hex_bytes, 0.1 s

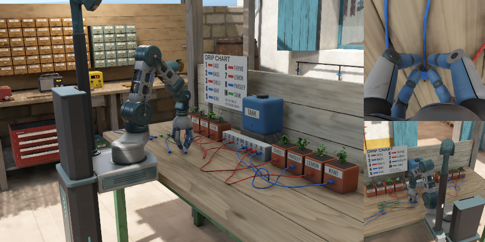R -13 590 1838, -1 100 -1, 87 0 -49, 23, tips 0 -21 158, 21 0 157, 0 21 158, -21 0 157. Base. Camera 1466, -1 24 97, 100 3 0

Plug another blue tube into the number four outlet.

8007FF85680680180FDA6800800800800800800800800800800800800800800800
